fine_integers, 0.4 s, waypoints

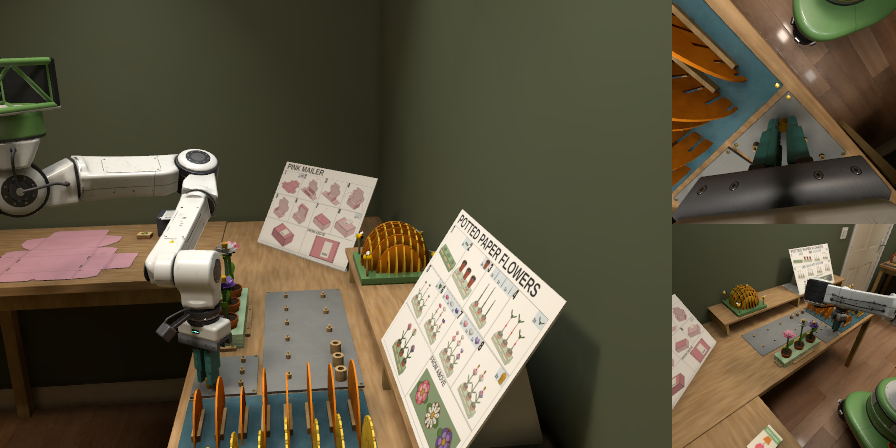R 332 -417 814, 0 0 -100, 14 99 0, 13. Base. Camera -579 -1016 1445, 90 32 -29, 33 -94 -1
33205,-41696,81437,2189,31326,-6,1314,0,0,0

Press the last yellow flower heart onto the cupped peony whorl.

33940,-41437,85257,2369,31326,-29,695,-15,-3,0
